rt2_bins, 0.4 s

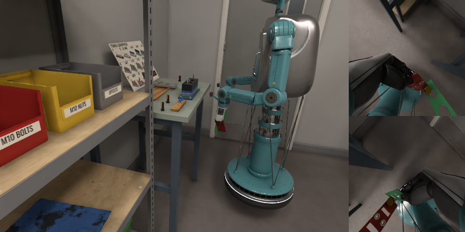R 311 -93 659, 8 74 -67, 1 -67 -74, 0, tips 15 41 123, 23 49 125, 6 49 125. L 318 98 660, 1 -73 -68, -5 -68 73, 0, tips 16 -40 123, 24 -51 125, 6 -52 125. Base. Camera 227 1436 1210, 26 -89 -37, -96 -29 3

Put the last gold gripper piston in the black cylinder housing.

0 128 128 156 128 128 128 255 128 128 128 128 128 128 128 130 130 128 128 157 128 128 128 255 128 128 128 128 128 128 128 128 128 128 128 128
